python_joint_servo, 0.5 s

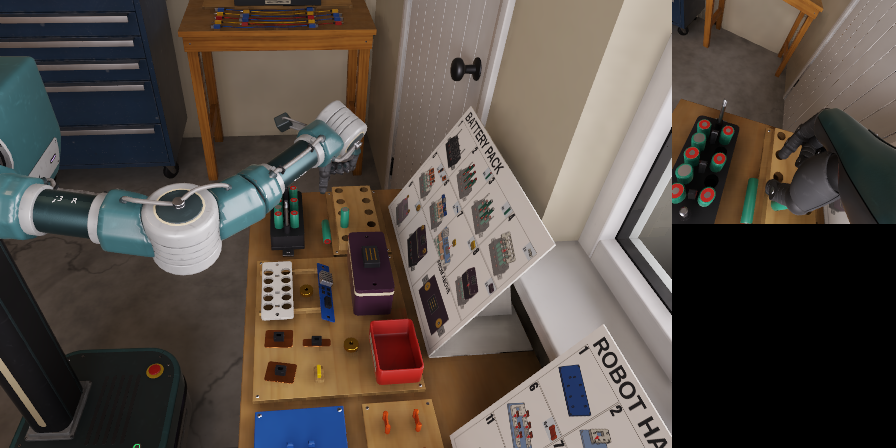R joints 84 12 -81 62 106 -65 -29, 606 120 124, -14 3 -99, 24 97 0, 15, tips 15 25 125, 15 68 125, 7 43 74, -10 40 66, -21 39 59. Torso joints 597. Camera 563 -749 758, 6 75 -65, 100 -6 2
arm.servo_j([1.469, 0.214, -1.415, 1.081, 1.848, -1.134, -0.512])
arm.gripper.move(0.015)
arm.move_thumb(0.015, 0.025, 0.125)
arm.move_index(0.015, 0.068, 0.125)
arm.move_middle(0.007, 0.043, 0.074)
arm.move_ring(-0.010, 0.040, 0.066)
arm.move_little(-0.021, 0.039, 0.059)
torso.move(0.597)

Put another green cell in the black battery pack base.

arm.servo_j([1.412, 0.205, -1.433, 0.960, 1.811, -1.051, -0.518])
arm.gripper.move(0.016)
arm.move_index(0.016, 0.068, 0.125)
arm.move_middle(0.006, 0.043, 0.073)
arm.move_little(-0.021, 0.040, 0.059)
torso.move(0.599)
